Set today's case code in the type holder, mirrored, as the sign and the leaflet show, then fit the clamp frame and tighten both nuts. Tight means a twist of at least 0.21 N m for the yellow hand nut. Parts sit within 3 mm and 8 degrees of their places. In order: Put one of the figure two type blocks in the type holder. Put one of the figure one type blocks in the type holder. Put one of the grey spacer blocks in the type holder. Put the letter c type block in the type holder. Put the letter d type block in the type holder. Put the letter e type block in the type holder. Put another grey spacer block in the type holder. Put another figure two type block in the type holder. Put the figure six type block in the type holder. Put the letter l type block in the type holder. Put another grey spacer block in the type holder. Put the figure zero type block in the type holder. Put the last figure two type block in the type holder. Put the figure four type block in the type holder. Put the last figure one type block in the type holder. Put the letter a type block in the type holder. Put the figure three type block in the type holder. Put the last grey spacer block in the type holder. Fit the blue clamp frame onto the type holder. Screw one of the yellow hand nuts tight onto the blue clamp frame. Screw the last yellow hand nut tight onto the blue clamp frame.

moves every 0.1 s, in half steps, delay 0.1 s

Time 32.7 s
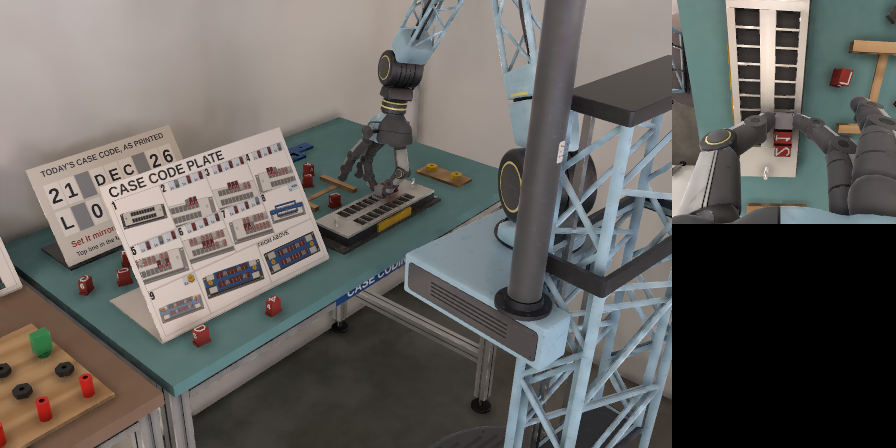C529 R524693651486598486427499568019t500478676i530595676m500520678r470595676e576533605

R500508500
R498506499
hold
R500502500
hold
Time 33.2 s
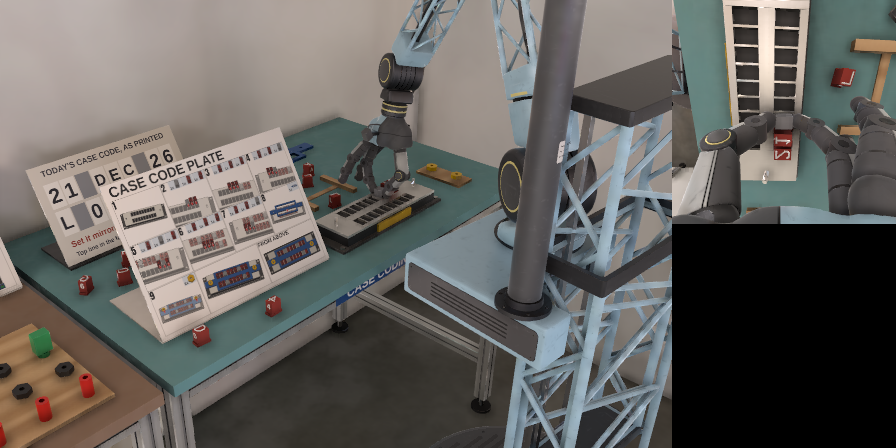C529 R524695651485598485427499568019t500478675i530595676m500520678r470595676e576534606

hold
Rt500504499m500493498
Rt500499500m500499500
Rm500501500
Rt500499500
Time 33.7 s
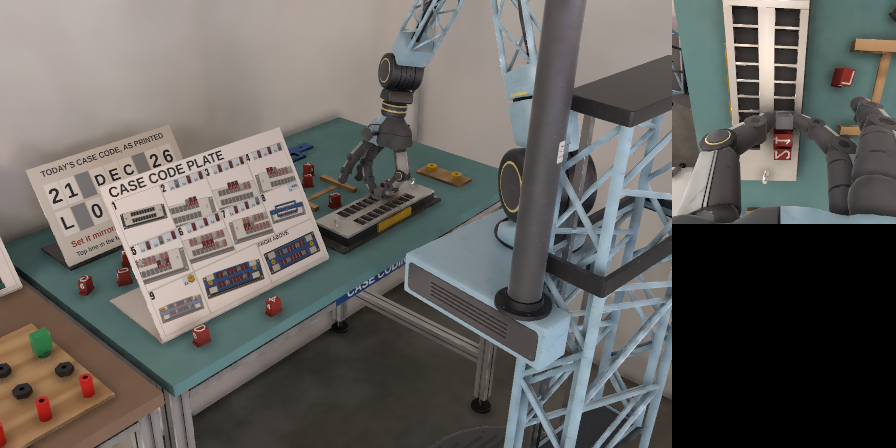C529 R524695651485598485427499568020t500477675i530595676m500521678r470595676e576534606

Rt500499500m500501500
Rt500498500m500501500
Rt500495500m500504500
Rt500494500m500505500
Rt500494500m500505500
Rt500495500m500505500
R498490499t500494501i500510495m500506500r500510495
